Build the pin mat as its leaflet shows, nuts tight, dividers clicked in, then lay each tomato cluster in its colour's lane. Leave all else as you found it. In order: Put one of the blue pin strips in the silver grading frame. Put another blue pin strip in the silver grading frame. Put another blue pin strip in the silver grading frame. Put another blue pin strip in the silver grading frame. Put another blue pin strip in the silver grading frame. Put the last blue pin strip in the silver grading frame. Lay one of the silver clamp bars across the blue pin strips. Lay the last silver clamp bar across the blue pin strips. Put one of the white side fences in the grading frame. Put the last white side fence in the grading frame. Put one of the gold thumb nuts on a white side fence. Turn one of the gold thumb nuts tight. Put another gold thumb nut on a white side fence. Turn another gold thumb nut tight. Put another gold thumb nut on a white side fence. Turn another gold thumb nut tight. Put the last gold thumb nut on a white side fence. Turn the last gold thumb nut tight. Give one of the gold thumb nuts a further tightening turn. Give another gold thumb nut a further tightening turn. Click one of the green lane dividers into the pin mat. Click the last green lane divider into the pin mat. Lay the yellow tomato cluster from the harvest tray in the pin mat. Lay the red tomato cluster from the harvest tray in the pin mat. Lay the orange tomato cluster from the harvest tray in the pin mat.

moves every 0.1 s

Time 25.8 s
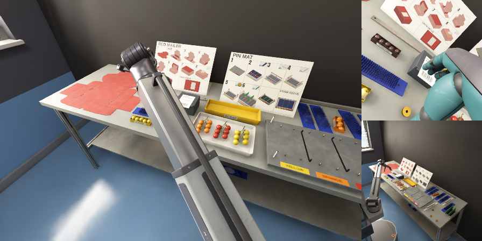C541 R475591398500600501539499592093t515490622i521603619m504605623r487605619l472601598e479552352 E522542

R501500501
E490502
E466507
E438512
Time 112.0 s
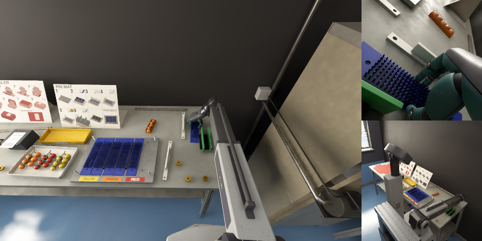C545 R525702435501600500400501508041t515516622i523572623m506572623r491532578l482532570e552647411 E501546

Rt501518497i499493499m500493498r500499496
Rt501519496i500490499m500491498r500499496l502499496
Rm500489497r500499496l501499496
Ri499489498r500499496
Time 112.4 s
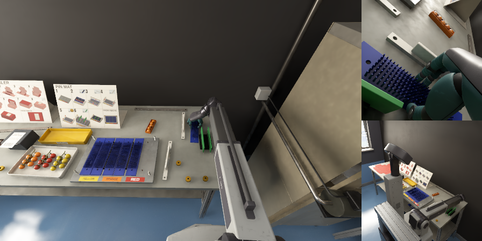C545 R525702435501600500400501508038t515518622i524572623m506572623r492530573l483531564e552647411 E501546

Rr500499496l501500496
R501494500t501519495m499490497r500499496l501500496
R501483500
R501473500r500499496l500500497
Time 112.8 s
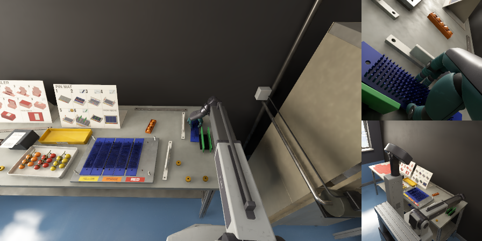C545 R525698435501600500400501508038t515518622i523571623m506571623r492529569l484530560e552644411 E501546

R500468500
R498467499t502518496r500500496
R495468496
R487473489
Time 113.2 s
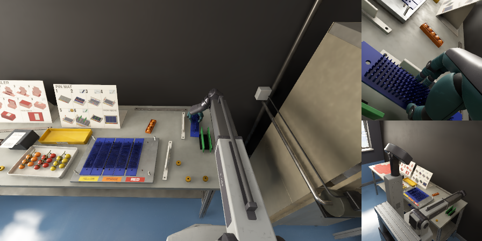C545 R524684434501600500400501508038t515518622i523571623m506571623r492529566l483530557e551632410 E501546

R476483479t502519495r500500497l501501500
R467491472500499500500
R463496468
R461499467499499500500
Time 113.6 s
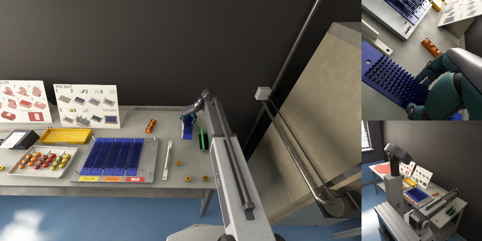C545 R511679422501600500400501508038t516518622i523571623m506571623r492529565l483531556e539628399 E501546

R461500467
R461500468500499501500
R462499467500498501500
R462499467
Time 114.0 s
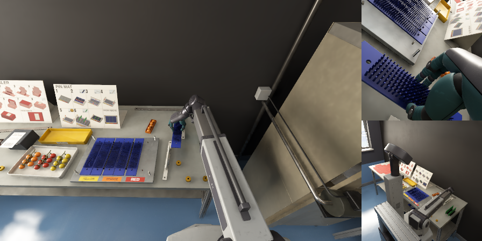C545 R495679410501600500400501506038t516518622i523571623m506571623r492529565l483531556e524628385 E501546

R462499467
R462500467499499500500
R462500468
R462499468500499501500
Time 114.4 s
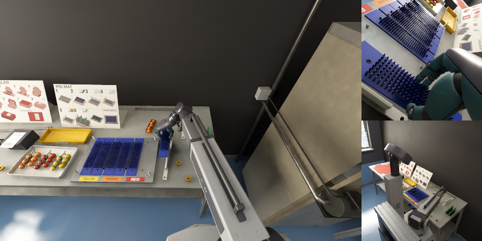C545 R477679395502600500400502504038t516518622i523571623m506571623r492529565l483531556e509627372 E501546

R462499467500499501500
R463500468500499500500
R466502471t500519496m500491498
R474506478499499501500
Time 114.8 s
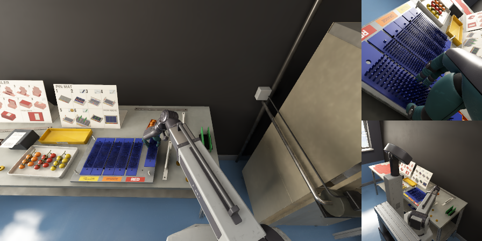C545 R460679381502600500400502503038t516518622i523571623m506571623r492529565l483531556e496628360 E501546

R486512488
R495512495
R500506499
R501501501
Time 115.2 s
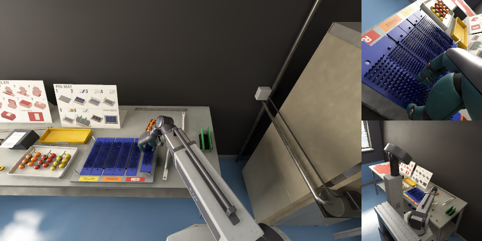C545 R454684376501600499400501502038t515518622i523571623m506571623r492529565l483531556e493631357 E501546

hold
hold
Rt502519495
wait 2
R493500501501500501500
R485502501502500501500
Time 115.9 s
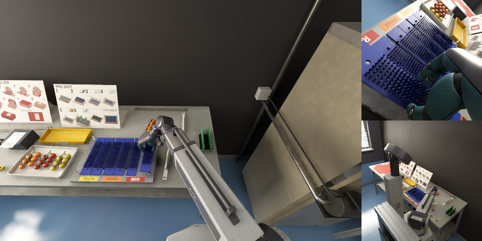C545 R453684376501600500400501502038t515518622i523571623m506571623r492529565l483531556e492632357 E501546

R484505500502500501500
R489507500
R495510501501501501500
R499512501
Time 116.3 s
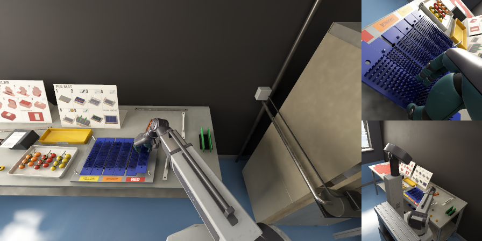C545 R447687376500600502400500503038t515518622i523571623m506571623r492529565l483531556e488635356 E501546

R501512500
R501510501
R501508501
R501507501
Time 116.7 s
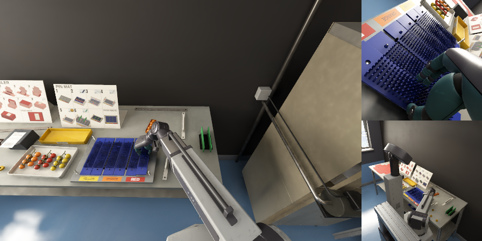C545 R447692376499600502400499503038t515518622i523571623m506571623r492529565l483531556e488639356 E501546

R501506500
R501505500t503519496m500490497
R501503501
hold
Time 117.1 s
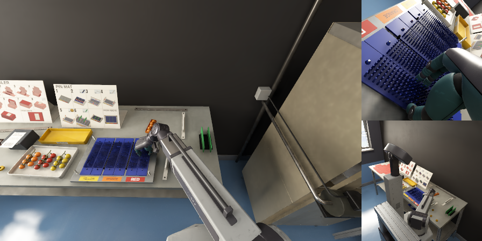C545 R447695376499600503400499503038t515518622i524571623m507571623r492529565l483531556e488641356 E501546

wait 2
R502501501t502515497i499493499m499493498
R503501501t501505499i500498499m500498499r500500499l500500501
R504501501t500499500i500501500m500501500r500500501l500500501
R504501501r499500500l501500500
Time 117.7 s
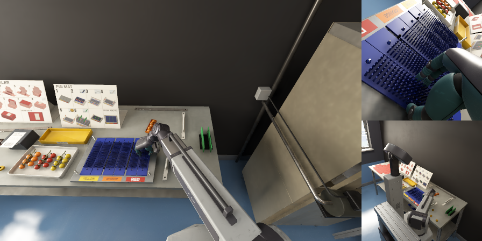C545 R448695376499600503400499503039t515518622i524572623m507572623r492529565l483531556e488641356 E501546

Rt500498500i500499500r500500499l501500500
Rt500498500i500499500m500499500r500500499
Rt500496500i500501500m500501500
Ri499504500m500505499r500500503l500499504
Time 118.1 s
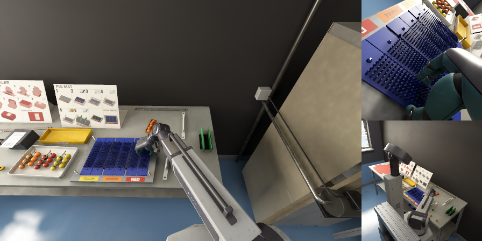C545 R448695376499600503400499503046t515515622i524576623m507575623r492529565l483531556e489641356 E501546

Rt500499500i499505500m500506499r500501507l499500508
R502499501t500502500i499500500m499500500r499503512l499502514
R501491501t500504500i501500500m499501500
R500481501t500505500i501501500
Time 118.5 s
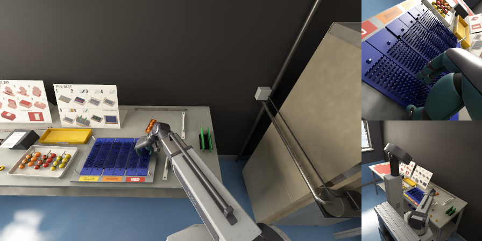C545 R449693376499600502400499503047t515516622i523578623m506578623r492531576l482532568e489639356 E501546

R501473500t500505500
R501470500
R501474501t500503500l500500501
R501481501t499500500
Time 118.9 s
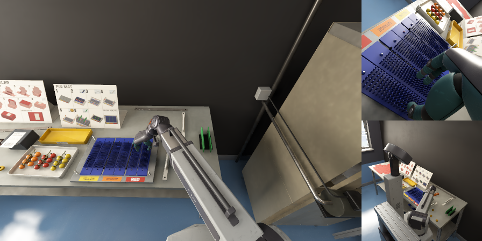C545 R449681376500600503400499503043t515520622i524580623m506578623r491532578l482532570e489630356 E501546

R501490501t500508498i499495499m500496499r500499498l501500500
Rt499500500i500499500m500499500r500499500l500500501
Rt500501500i500497500m500497500
Ri500495500m500497501
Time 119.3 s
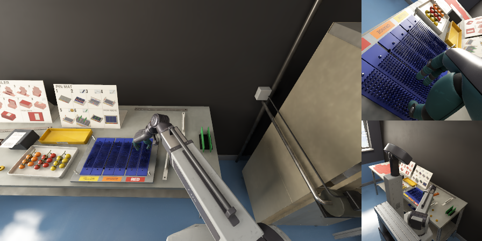C545 R449679376500600502400499503038t515523622i524577623m506576622r491531579l482532570e489628356 E501546

Rt501512497i499492499m500494499r500500497l501500499
Rt500500501i500499500m501500500r500500499l501500500
Rt500499500m501500500 B500502500
Rt500494502i500501501m500501501 B500505500
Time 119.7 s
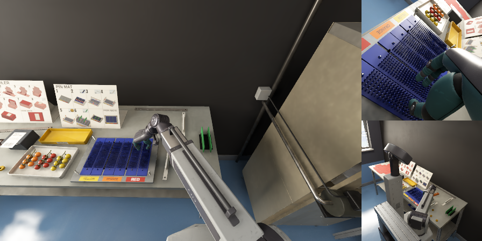C545 R448679376499600502400499503033t515525622i524574623m507573622r491531578l482532570e489628356 E501546

Ri500499500 B499509500
Rt500499500 B499513500
B498517500
B498520500
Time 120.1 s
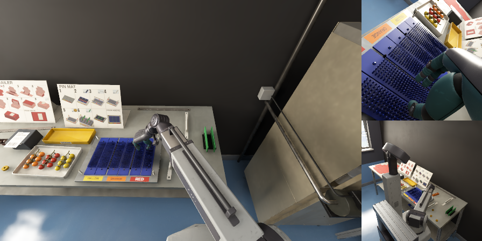C545 R448679376499600502400499503034t515523622i523572623m506573623r491531578l482532570e490628356 E501546

B498524500
B498527500
B497531500
B497535500
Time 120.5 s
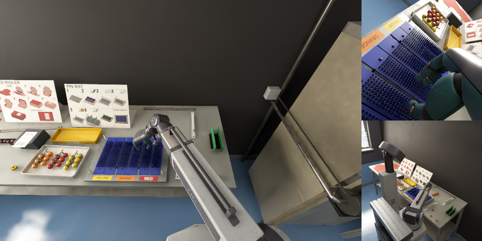C545 R448679376499600502400499503034t515523622i523572623m506573623r491531578l482532570e488628356 E501546

B497538500
B497540500
B496543500
B496546500
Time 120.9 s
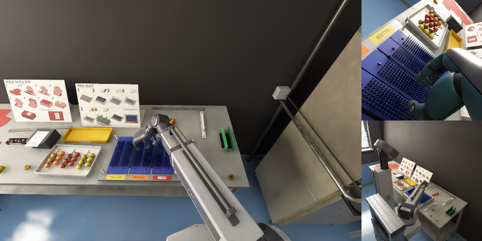C545 R448679376499600502400499503034t515523622i523572623m506573623r491531578l482532570e488628356 E501546

B496549499
B496551499
B496553500
B495555500
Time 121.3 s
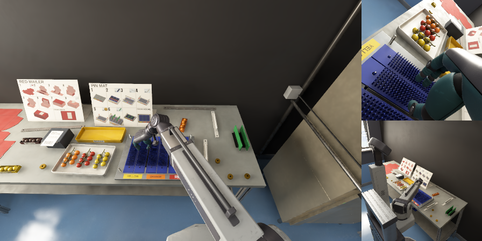C545 R448679376499600502400499503034t515523622i523572623m506573623r491531578l482532570e492628356 E501546

B495557500
B495559500
B495560500
B495561500
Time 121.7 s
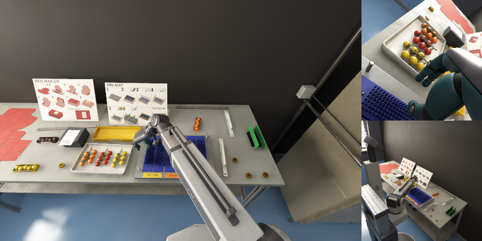C545 R448679376500600502400499503034t515523622i523572623m506573623r491531578l482532570e492628356 E501546

B495562500
B495563500
B495563500
B494563499
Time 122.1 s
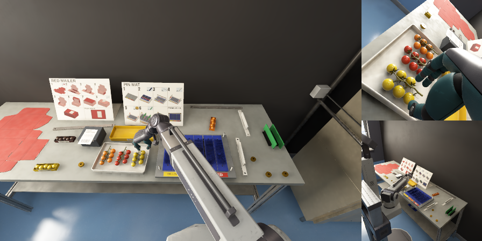C545 R449679376500600502400499503034t515523622i523572623m506573623r491531578l482532570e492628356 E501546

B494563499
B495563500
B495562500
B495562500
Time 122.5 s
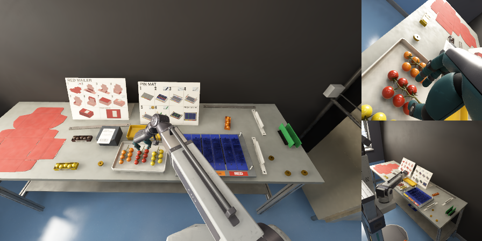C545 R449679376500600502400499503034t515523622i523572623m506573623r491531578l482532570e492628356 E501546

B495561500
B495559500
B495558500
B495557500
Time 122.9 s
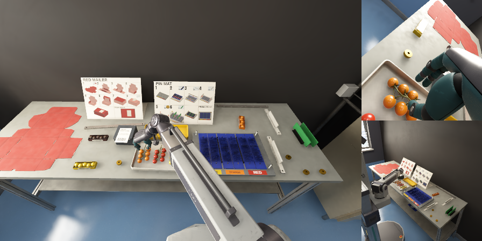C545 R449679376500600502400499503034t515523622i523572623m506573623r491531578l482532570e489628356 E501546

B495555500
B496552500
B496550500
B496548499
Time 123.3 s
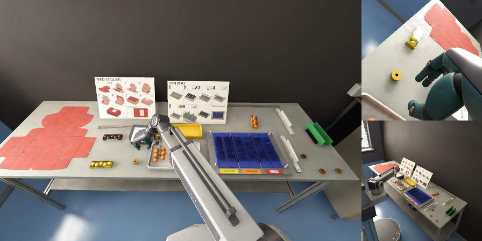C545 R449679376499600502400499503034t515523622i523572623m506573623r491531578l482532570e492628356 E501546

B496546499
B496543500
B497539500
B497536500
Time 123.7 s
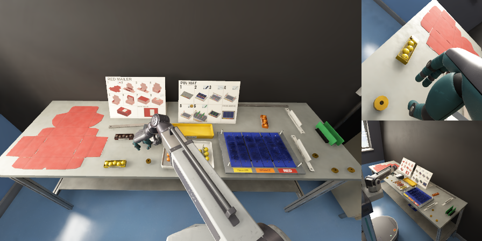C545 R449679376500600502400499503034t515523622i523572623m506573623r491531578l482532570e491628356 E501546

B497534500
B497530500
B498526500
B498523500
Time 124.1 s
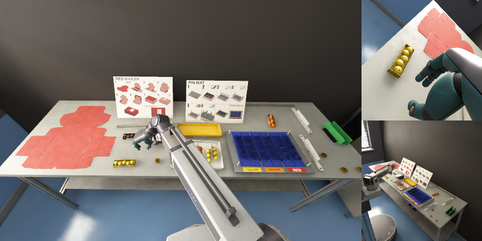C545 R449679376500600502400500503034t515523622i523572623m506573623r491531578l482532570e489628356 E501546

B498520500
B499516500
B499512500
B499508500
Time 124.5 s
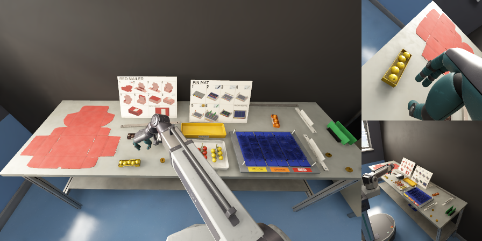C545 R449679376500600502400499503034t515523622i523572623m506573623r491531578l482532570e490628356 E501546

hold
hold
hold
R498500507500504500500
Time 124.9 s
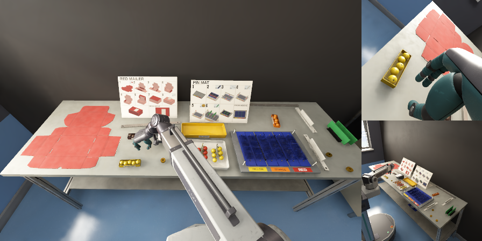C545 R448679376499600502400499504034t515523622i523572623m506573623r491531578l482532570e489628356 E501546

R494500514500509500500
R492500520500513500500
R490500524500516500500
R490500525500517500500
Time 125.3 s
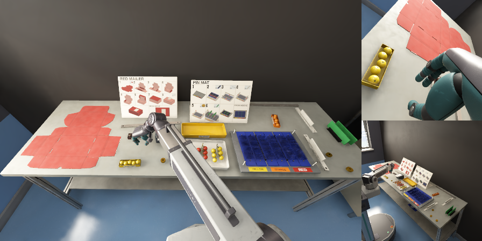C545 R444679385500600502403500525034t515523622i523572623m506573623r491531578l482532570e485628359 E501546

R490499526500517501500
R490499526500517501500
R489500526500518500500
R489500526501518500500
